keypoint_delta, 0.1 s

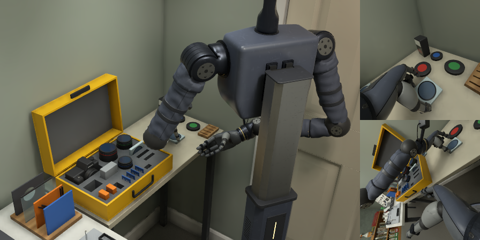R 150 1129 1604, -61 9 -78, -67 46 58, 96, tips 15 -12 123, 21 106 124, 4 106 125, -13 107 122, -28 104 102. L -2 1255 1901, 28 94 21, 53 4 -85, 55, tips 15 1 125, 16 -95 125, 6 -43 74, -10 -40 65, -21 -40 59. Base. Camera 1290, 1 53 85, 100 -3 0

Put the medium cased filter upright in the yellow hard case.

R500500500t500500500i500500500m500500500r500500500 L497498509494503478510502497t501500500i500500500m500500501r500500500l500500500 B500500500
